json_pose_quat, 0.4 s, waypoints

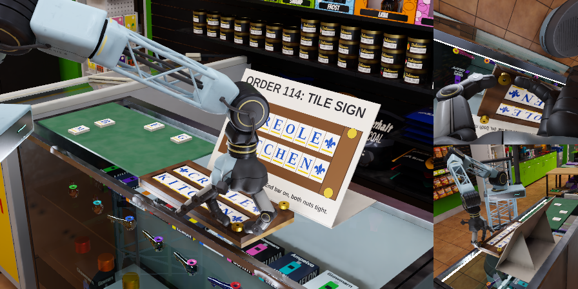R 777 -176 38, -4 1 -100, -91 40 4, 33, tips 0 -30 158, 30 125 157, 0 27 160, -30 121 160. Camera 817 -1238 678, -7 92 -39, 100 8 1
{"arm": {"position": [0.777, -0.176, 0.038], "rotation": [0.011, 0.546, -0.837, -0.015], "gripper": 0.033, "thumb": [0.000, -0.030, 0.158], "index": [0.030, 0.125, 0.157], "middle": [0.000, 0.027, 0.160], "ring": [-0.030, 0.121, 0.160]}}

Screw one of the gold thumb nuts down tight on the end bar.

{"arm": {"position": [0.777, -0.176, 0.078], "gripper": 0.034, "thumb": [0.000, -0.029, 0.158], "ring": [-0.030, 0.125, 0.156]}}
